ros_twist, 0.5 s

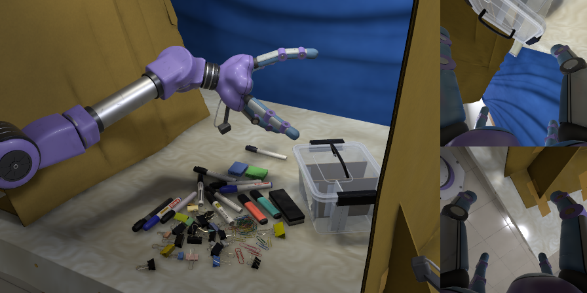R 537 -473 143, 27 18 -95, 59 -81 2, 195, tips 0 -110 179, 109 0 179, 0 109 179, -109 0 179. L 867 104 259, 78 -58 -25, -5 34 -94, 195, tips 0 110 179, 146 0 158, 0 -110 179, -146 0 158. Camera 57 -548 708, 58 64 -50, 74 -67 0

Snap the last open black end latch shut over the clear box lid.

right_twist: {linear: {x: 0.000, y: 0.000, z: 0.000}, angular: {x: 0.00, y: 0.00, z: 0.00}}
right_gripper: {position: 0.195}
right_thumb: {thumb_x: 0.000, thumb_y: 0.000, thumb_z: 0.000}
right_index: {index_x: 0.000, index_y: 0.000, index_z: 0.000}
right_middle: {middle_x: 0.000, middle_y: 0.000, middle_z: 0.000}
right_ring: {ring_x: 0.000, ring_y: 0.000, ring_z: 0.000}
left_twist: {linear: {x: -0.188, y: 0.050, z: 0.053}, angular: {x: 0.07, y: 0.32, z: 0.19}}
left_gripper: {position: 0.195}
left_thumb: {thumb_x: 0.000, thumb_y: 0.000, thumb_z: 0.000}
left_index: {index_x: 0.000, index_y: 0.000, index_z: 0.000}
left_middle: {middle_x: 0.000, middle_y: 0.000, middle_z: 0.000}
left_ring: {ring_x: 0.000, ring_y: 0.000, ring_z: 0.000}
